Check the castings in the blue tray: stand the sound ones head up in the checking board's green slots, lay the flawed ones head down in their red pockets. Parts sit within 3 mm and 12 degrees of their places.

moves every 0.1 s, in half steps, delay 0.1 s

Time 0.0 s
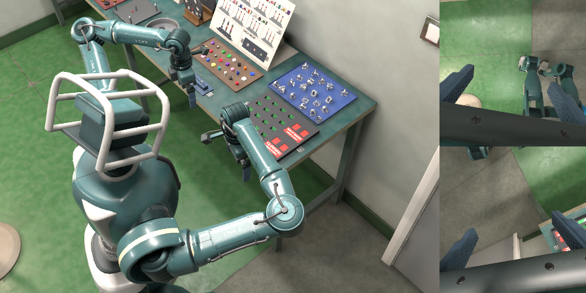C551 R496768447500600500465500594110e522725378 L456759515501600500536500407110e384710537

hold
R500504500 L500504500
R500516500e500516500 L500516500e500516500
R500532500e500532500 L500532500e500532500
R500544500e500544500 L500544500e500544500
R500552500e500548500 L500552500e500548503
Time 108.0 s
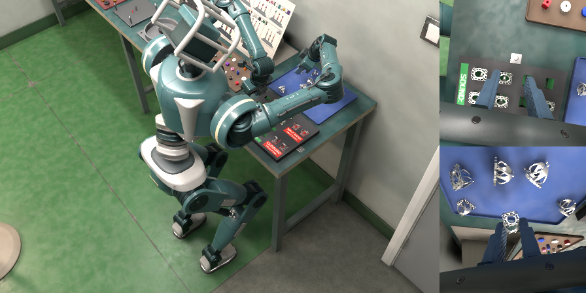C551 R561816602459583537455516412020e572757512 L511812564483596522583502556037e491737611

R476436441570442499500 L554424540444526461500e394518619
R472438439574446494500 L557428542445526457500e397538605
R472442439576452491500 L559432538446526455500e405554587
R472444439580456488500 L560438537447524454500
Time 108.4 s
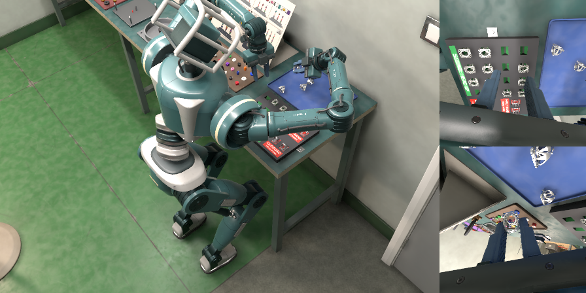C551 R556803589443561555492562422020e577766488 L523795573514597482592494539037e470740637

R469446440581462485500 L559442534451522451500
R469448445584468484500 L557452528456520449500
R468450448585474482500e477548426 L551464519460518451500
R468456457583482481500 L539480506467514459500
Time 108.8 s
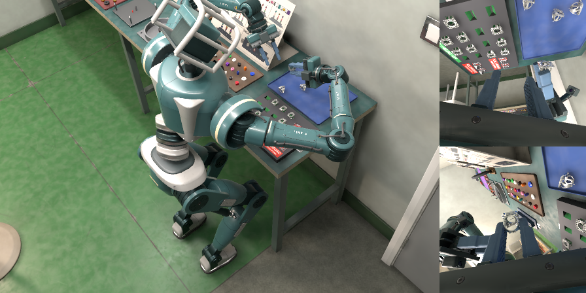C551 R550792577433532567517594472020e574778468 L535784580541575448591471530037e454755649

R469464467577488480500 L528494498477510471500
R475476483563492482500 L513500495487504485500
R480488495546496487500
R487494503526498493500
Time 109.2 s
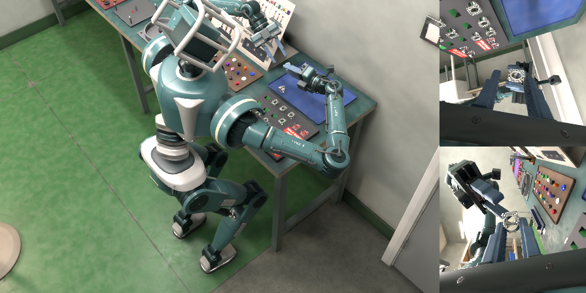C551 R544785571430506571531593522020e570786458 L540782580550559436586459530037e450766652

R495498502510500498500
hold
hold
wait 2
L507498495502504501500
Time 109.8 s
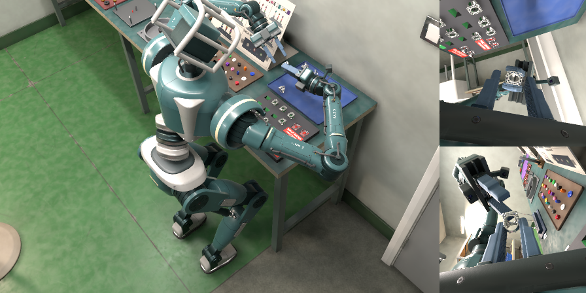C551 R543785571430502572532590529020e569789458 L540782580550559436586460530037e450767652

L512498490502508501500
L515504483502508501500
L516512481
L514516480
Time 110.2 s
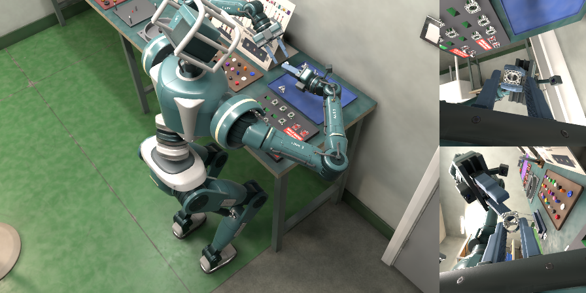C551 R543785571430502572532590529020e569789458 L542782578547560435588460526037e453767650

L513516482
L508510488
L503506495499500502487
L501502498
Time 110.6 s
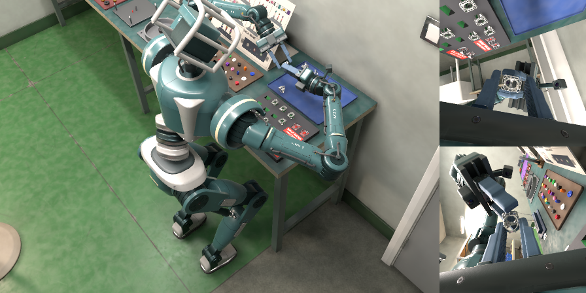C551 R543785571430502572532590529020e569789458 L544785575546560435588460526037e457767649

L500500500500500500500
hold
R500500500500500500514
R500500500500500500510
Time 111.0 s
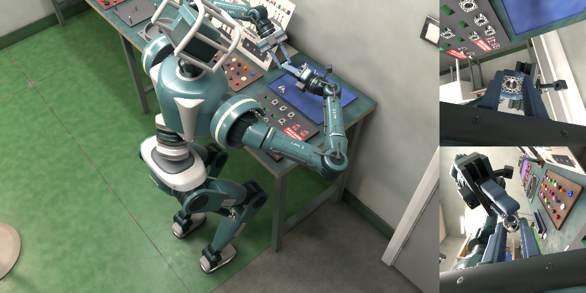C551 R543785571430502571532590529020e569789458 L544785574546560435588460526029e457767649

hold
hold
R501502498 L501500503
R505502489 L496498512
R509504482499500497500 L492498516504504497500
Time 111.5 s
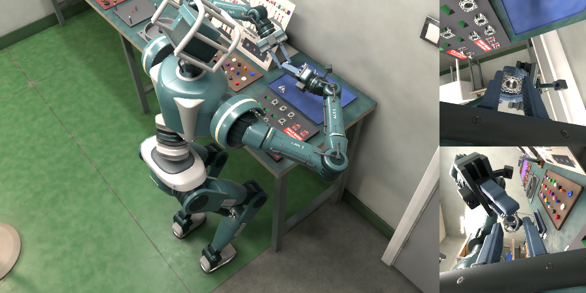C551 R543785571430502571532590529030e569789458 L544785575546560435588460526028e457767649

R515510483504498479500 L485504504522524478500
R521518495508496457500 L478514482543546459500e503494499
R529528523510492436500 L474526458552560450500e516494495
R533538554510488422500 L469532440553564448500e529492487
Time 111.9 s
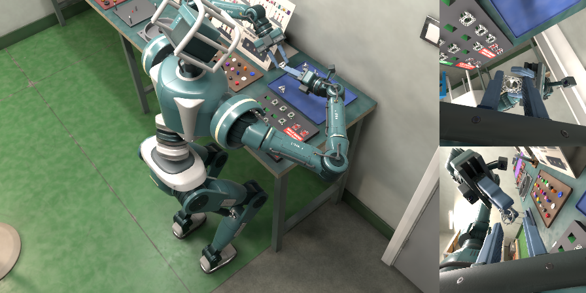C551 R546787568430511571545584532030e569788456 L541786575545563437583445504028e456768650

R540544576510480418500 L468538429552566450500
R540546591509476419500 L464540411551570452500
R541548592506470420500 L468542417552570454500
R541552594505466422500 L467544419549570455500
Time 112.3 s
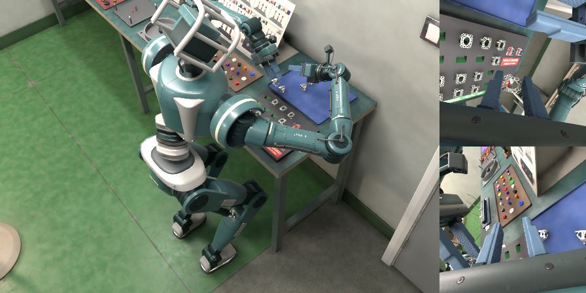C551 R554795582437544564577545545030e575784475 L535794560541571443547430446028e463766646

R541554596502460423500 L468546417548572457500
R542556595499454426500 L466548416547574459500
R541556594497448429500 L468548417546576461500
R538556590493446434500 L469550422546576462500e570472430
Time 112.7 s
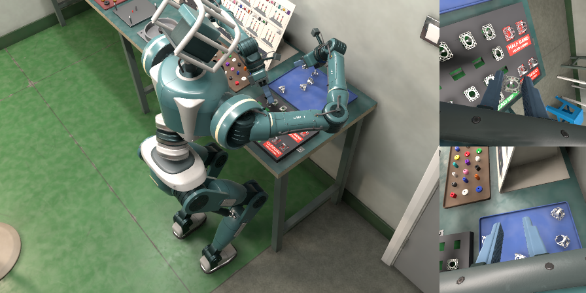C551 R562806602453573549573501568030e575778502 L528804543537579450489451414028e477764638

R535556582490446439500 L472550430542576465500
R531552569487446445500 L476548441537572469500
R520544546487454458500 L485540459529556477500
R509534527490466471500 L491530478522542482500
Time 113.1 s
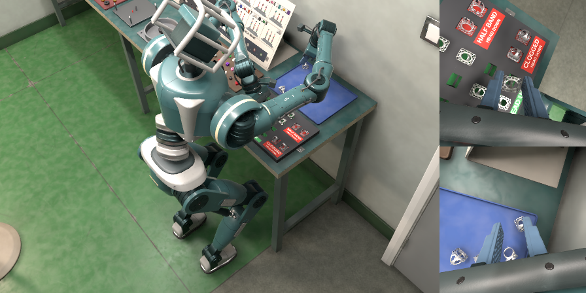C551 R570818619474592529537482591030e562772532 L523815528532585457435487425028e491759624

R505520512495482484500 L496516491513524491500
hold
R502500501
L502500501
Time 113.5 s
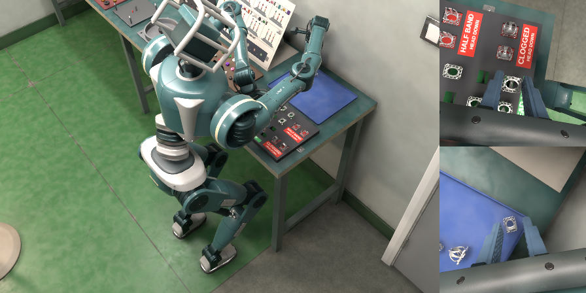C551 R571823622482596520519483597030e554771541 L521819525531587461421500439028e494758619

hold
R500502500
R501506498 L503504499495498497500
R504512497 L504508497489498495500
R504520497 L504516497491498496500
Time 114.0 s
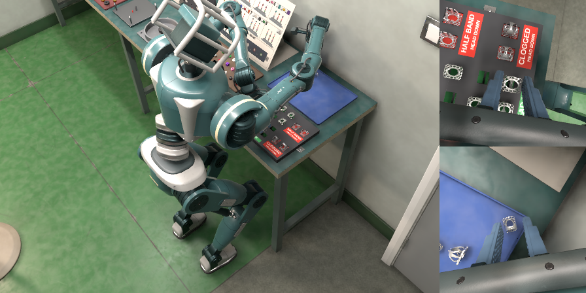C551 R571823622483596521519483597030e554771541 L522819525532586460421500439028e494759619

R503528499 L501524498495498497500
R500530500501500498500 L501528498
R499528502 L498526499
R500518500 L500516500
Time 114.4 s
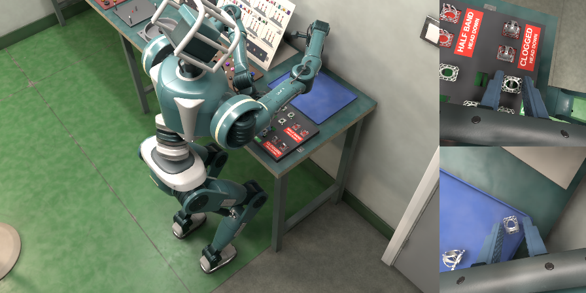C551 R572828622483596521519483597030e554774540 L522824524534583456422499438028e493764621

R500508500500500500486 L500508500500500500514
L500504500500500500508
R500502500
L500500500
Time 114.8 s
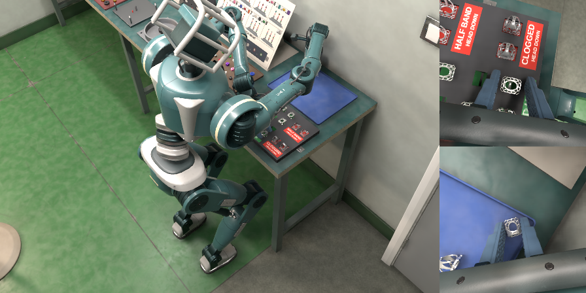C551 R572830622483596521519482597022e554775540 L522826524534583456422499437037e494765620

R500502500 L500496500
R500492500 L500488500
R498480499501500503495 L502476501498500499500
R497458496506510505500 L502462505493490501500
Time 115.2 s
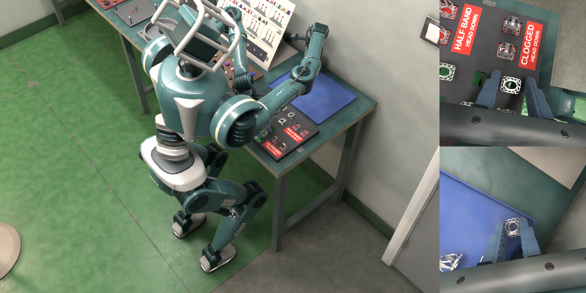C551 R572830622483596521519483597020e554775541 L522825524534583456422499438037e494765620

R493446492513520511500 L502452514485476504500
R483440480521532521500 L505450536473460505500
R472442471526540529500e571498392 L505452558462448505500
R464440460529546537500 L507452580451442509500
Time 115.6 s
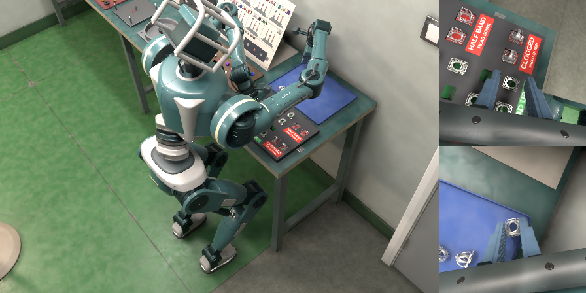C551 R570819620479593531533476591020e563772530 L523816528540579453433491427037e489764626

R456438454530548544500 L509452594443440512500
R450436448529548550500 L512454606440440513500
R449434446529546554500 L511456613437442515500
R448438447528542556500 L513456614432446515500
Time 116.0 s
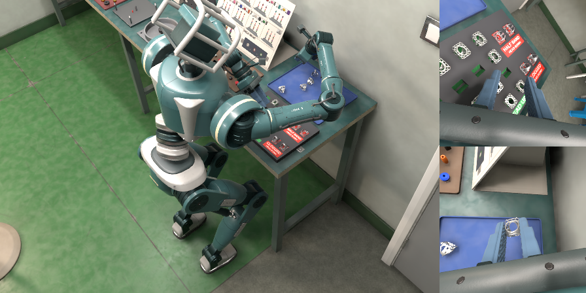C551 R562806610471576558569474568020e574775504 L524806547557562446470455416037e465775645

R447440449526538560500 L513458614429450516500
R445442453527534563500 L516460613427456517500
R449444455526530564500 L516462611424460518500
R453452463524524563500 L517464605422466517500
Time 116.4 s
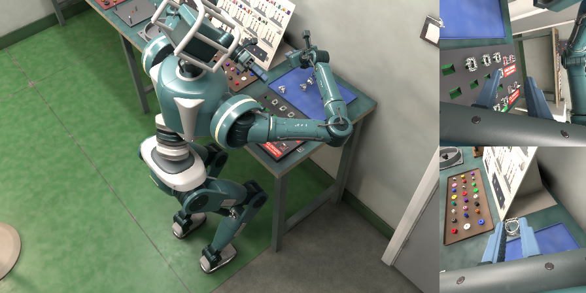C551 R551794599464548580591498542020e576781482 L526797571571541443505417445037e433781653

R457460474523518563500 L519466601421470515500e424532487
R465470485520514555500 L521468593421474515500e447556480
R477482497515510541500 L522472578423480515500
R485492504511506528500 L522476555431486513500
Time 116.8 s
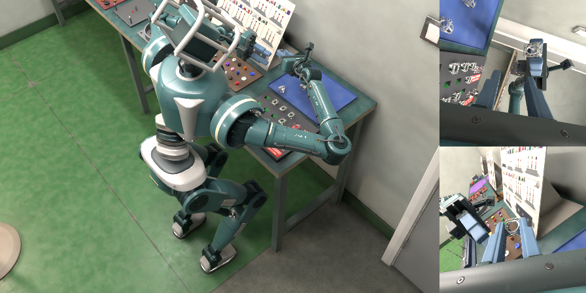C551 R542785593463518591590532530020e573787470 L530789593581517444522402502037e416787651

L519486529445492508500
L513494511464496505500
hold
L502498501496498500500
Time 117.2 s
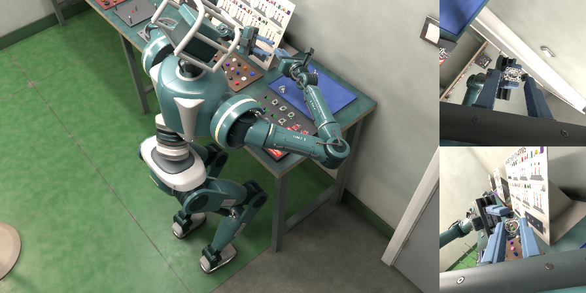C551 R540784594463509593586542530020e572790470 L534786601584501446527413541037e415796648

hold
hold
L516502490502502501500
L529502481502504501500
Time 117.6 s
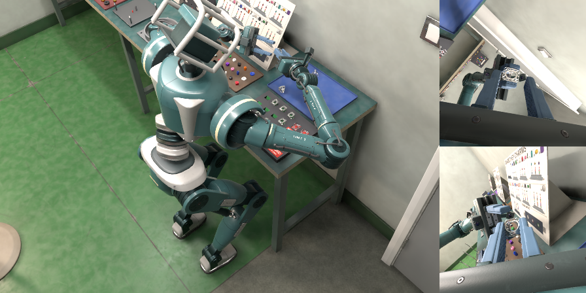C551 R540784594463510593586541530020e572790470 L534786601585499447526414543037e415796648

L536502478
L527502482
L517500488
L507500495500500500487
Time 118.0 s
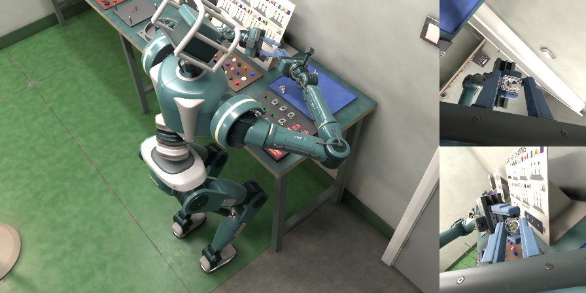C551 R540784594463510593586541530020e572790470 L540786597584500445527413542037e423796649

L503500499
hold
hold
R499500502500500500514
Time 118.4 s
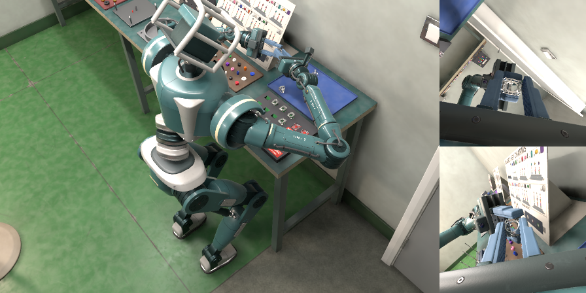C551 R540784594463510593586541530020e572790470 L541786597584500445527413542029e425796649

R499500502500500500510
hold
hold
R501500498 L499500502
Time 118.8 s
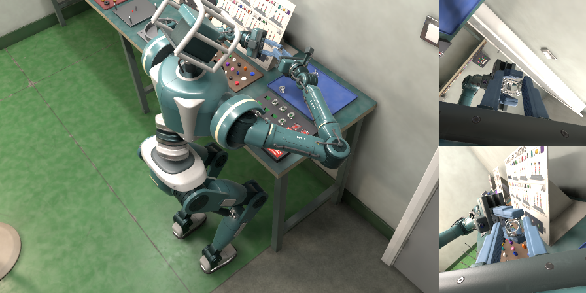C551 R540784594463510593586541530030e572790470 L541786597584500445527413542029e425796649

R505496489 L495502511
R512494481499500497500 L488508516506500501500
R521498479494498481500 L482516505534504495500
R531506482488496461500 L478522485563510489500
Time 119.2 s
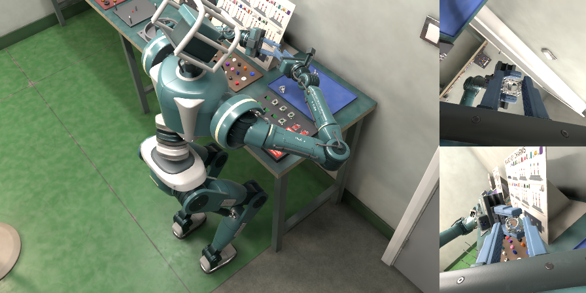C551 R541784591463511592587540530030e572790468 L539787599584502445527412538029e423796649

R545520495482492442500 L481528457581518485500
R553534511477488433500 L484534434588522485500
R560544523473480429500e517462551 L487538413586528485500e559446516
R563552527471476428500e516464562 L488536403587534483500
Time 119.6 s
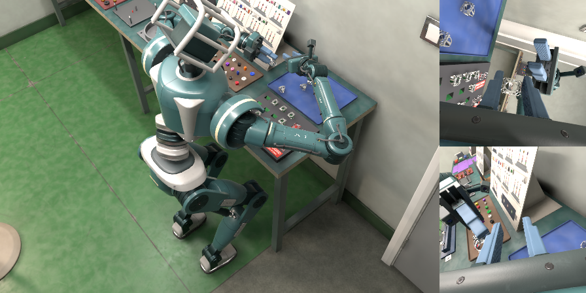C551 R551788592467538587594505533030e574783470 L536793588578527443519404480029e425786652

R566556528470470429500e513468573 L489538396585542482500
R565558530469466431500e508468582 L488538394582546483500
R567558531468462435500 L490540390579552485500
R564560532466458438500 L490540390574556485500
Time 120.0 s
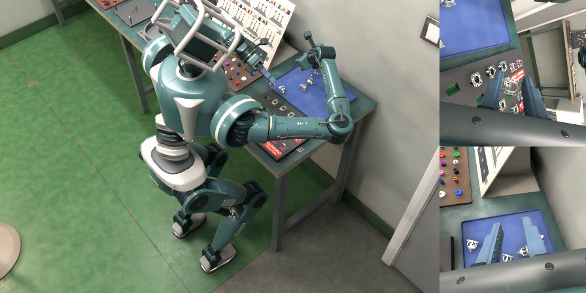C551 R565800598477569568577470556030e577776485 L534802565565553445493433426029e446779652

R564564532461452443500 L492544391571562488500
R562564533461450447500 L491544393568566489500
R555562529461450454500 L490544403560570492500
R547560523461452461500 L492544418552568494500
